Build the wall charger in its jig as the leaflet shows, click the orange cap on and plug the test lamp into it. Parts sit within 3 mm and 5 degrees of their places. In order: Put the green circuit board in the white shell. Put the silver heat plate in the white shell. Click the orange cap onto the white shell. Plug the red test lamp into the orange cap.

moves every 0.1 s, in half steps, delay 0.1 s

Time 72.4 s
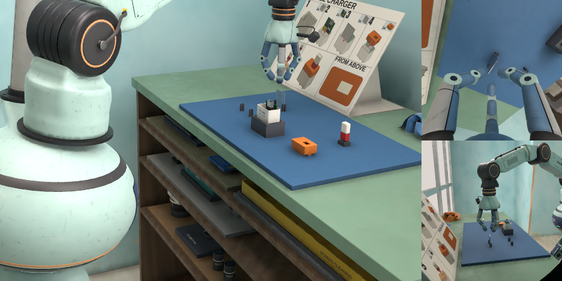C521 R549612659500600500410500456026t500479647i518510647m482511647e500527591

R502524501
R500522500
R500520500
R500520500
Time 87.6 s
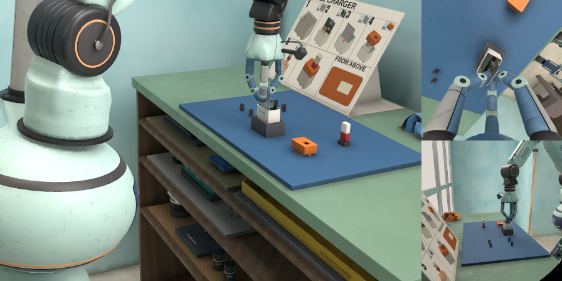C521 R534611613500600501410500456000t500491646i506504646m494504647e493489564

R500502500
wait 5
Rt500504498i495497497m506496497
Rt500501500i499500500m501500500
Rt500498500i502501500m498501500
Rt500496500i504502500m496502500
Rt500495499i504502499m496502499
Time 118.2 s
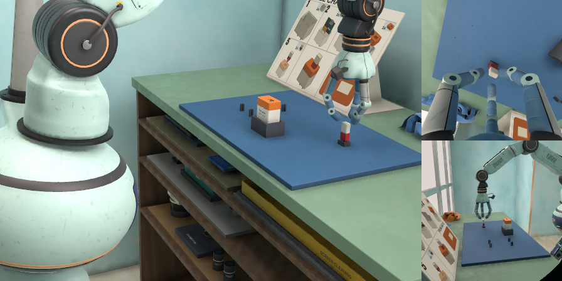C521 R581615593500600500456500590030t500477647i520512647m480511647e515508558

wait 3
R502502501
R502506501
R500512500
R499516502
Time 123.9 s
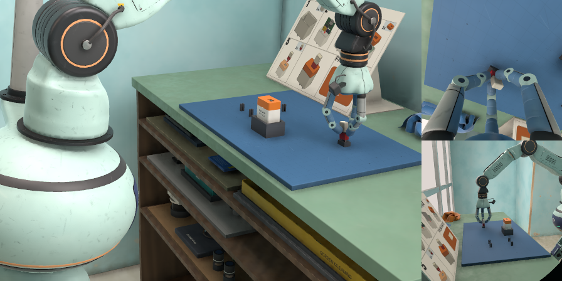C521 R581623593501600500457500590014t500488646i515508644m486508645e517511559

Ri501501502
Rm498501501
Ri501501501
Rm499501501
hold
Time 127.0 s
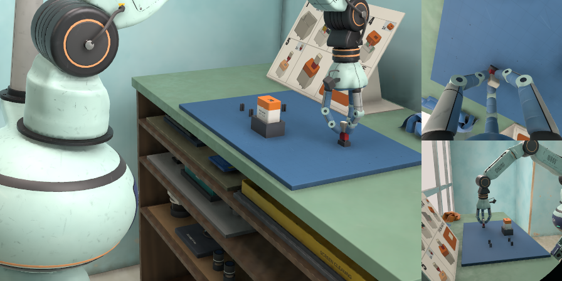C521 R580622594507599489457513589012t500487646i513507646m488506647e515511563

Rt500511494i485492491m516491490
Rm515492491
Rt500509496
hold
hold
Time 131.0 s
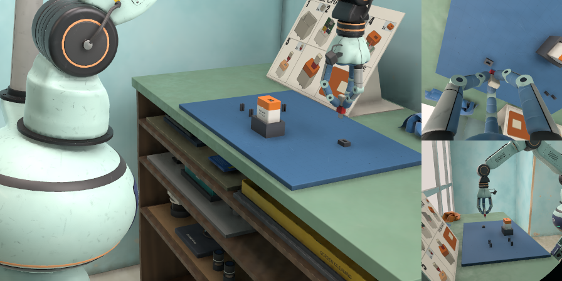C521 R576606595500600499457501590009t500489645i512507645m489506646e510501557

R463476515
R456478519499498502500
R453478520
R450480521
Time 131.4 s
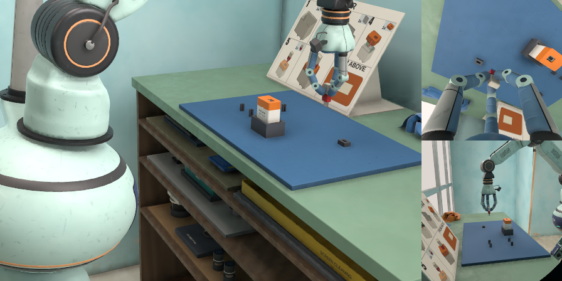C521 R567601599500600499456501590009t500489645i512507645m489506646e504495557

R449484520
R449488520
R451492519
R453496520501500503500
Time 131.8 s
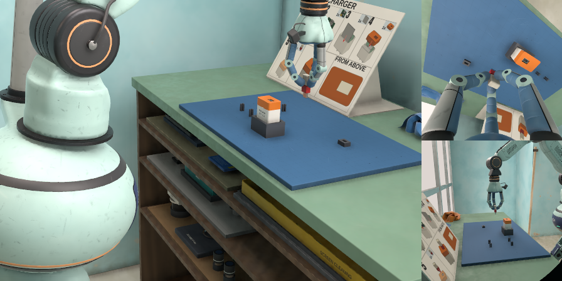C521 R555598603500600499456501590009t500489645i512507645m489506646e498489558

R454500518
R456502517499500502500
R463504517
R468506515
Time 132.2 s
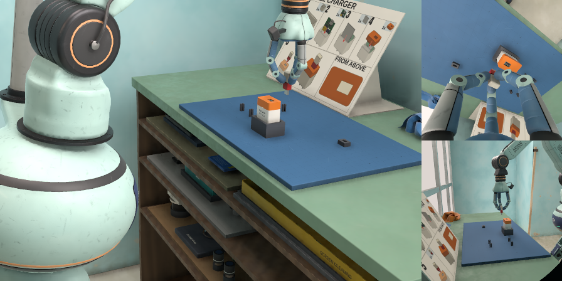C521 R546598607499600499456500590009t500489645i512507645m489506646e494487559

R474506511
R479506509
R484504507501500503500
R489504506
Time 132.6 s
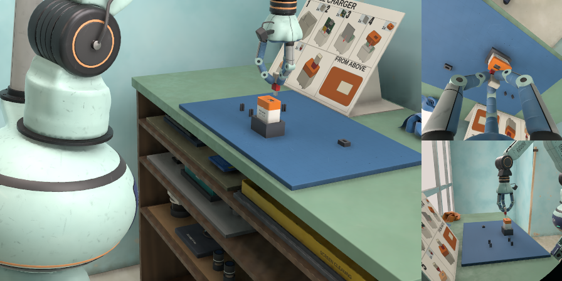C521 R541599609498600499456500590009t500489645i512507645m489506646e492486560

R492506503
R495504502
hold
hold
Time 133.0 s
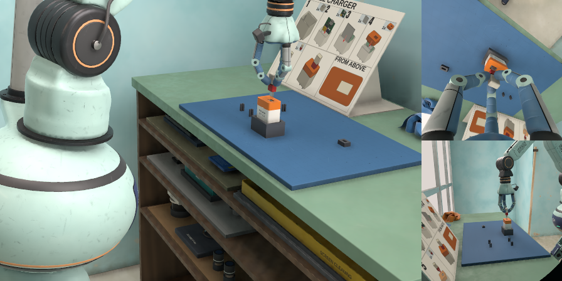C521 R540600610498600499456499590009t500489645i512507645m489506646e492486560

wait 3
Rt500508496m516494491
hold
hold
R500502500
R500504500
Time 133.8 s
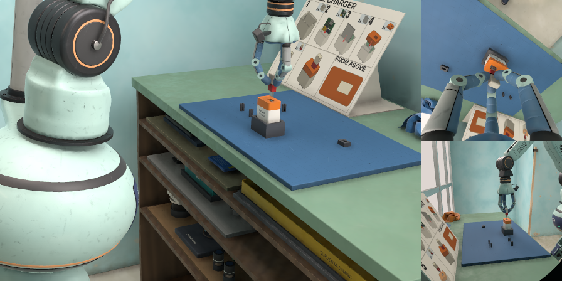C521 R540600610498600499456499590009t500489645i512507645m489506646e492487560

R500506500
R499508502
R497508501499500497500
R498506499
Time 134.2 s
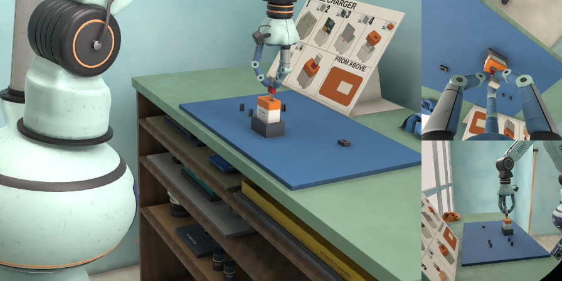C521 R540602610498600499456500590009t500489645i512507645m489506646e492487561

R498504499
R500504500
hold
hold
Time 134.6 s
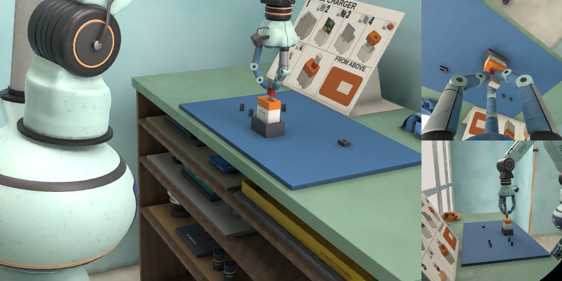C521 R540602610499600499456500590009t500489645i512507645m489506646e492487561

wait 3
R500502500
R500504500
R500504500
R500504500
R500504500
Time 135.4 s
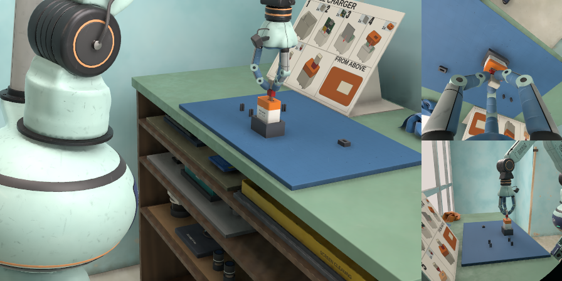C521 R540603610499600499456500590009t500489645i512507645m489506646e493488561

R500504500
R500506500
R500506500
R500506500
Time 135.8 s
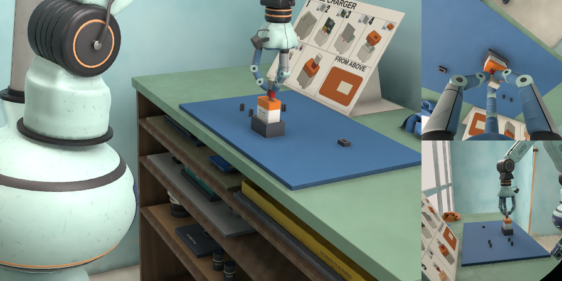C521 R540604610499600499456500590009t500489645i512507645m489506646e493488561

hold
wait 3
R500504500
R500506500
R500508500
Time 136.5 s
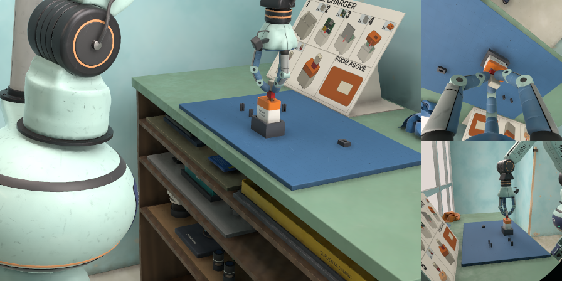C521 R540604610499600499456500590009t500489645i512507645m489506646e493488562

R500510500
R500512500
R500512500
R499512502
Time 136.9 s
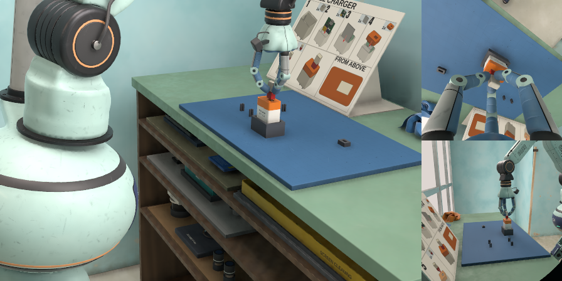C521 R540605610499600499456500590008t500489645i512507645m489506646e493488562

R499514502
R500512500
hold
hold
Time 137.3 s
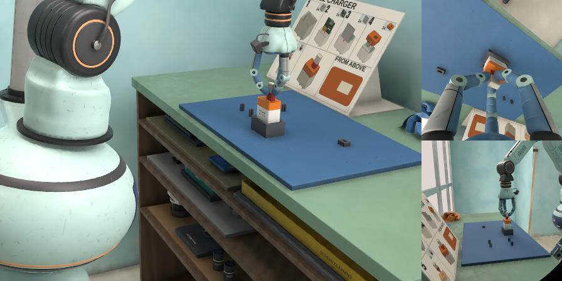C521 R540606610499600499456500590009t500489644i512507645m490506645e494489562

hold
Rt500507496m517494490
hold
hold
hold
R500510500
hold
R500512500
Ri485496493m516494491
R500514500
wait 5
R501510503
R501508503
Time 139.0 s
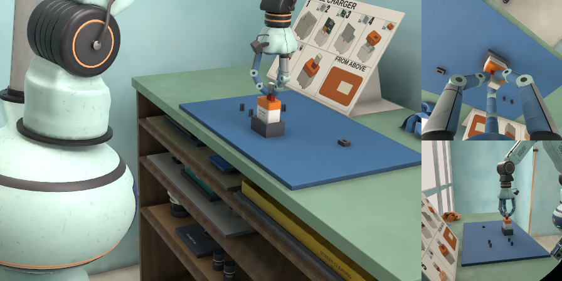C521 R540606610499600499456500590008t500489644i512506645m490506645e494489562

R501506503
R500504500
R500502500
R500500500
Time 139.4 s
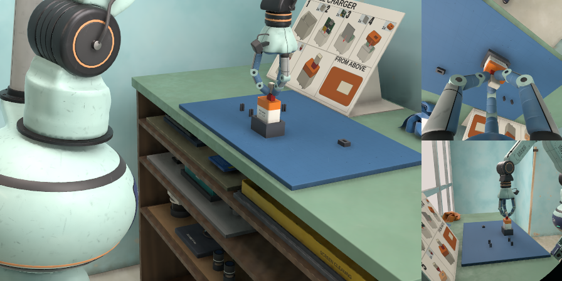C521 R540606610499600499456500590009t500489644i512507645m489506645e494489562

R500498500t501507497i484496492
R497496501
hold
R500498500
hold
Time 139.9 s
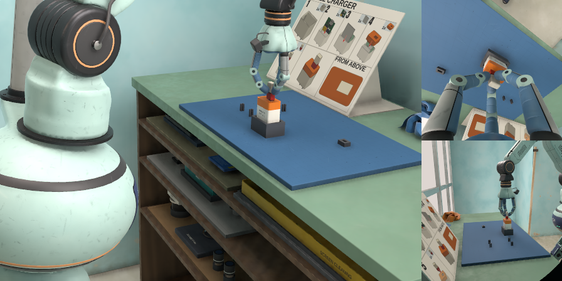C521 R539605610499600499456500590009t500489644i512507645m489506646e493488562

hold
hold
R500502500
R501504498
R499506497
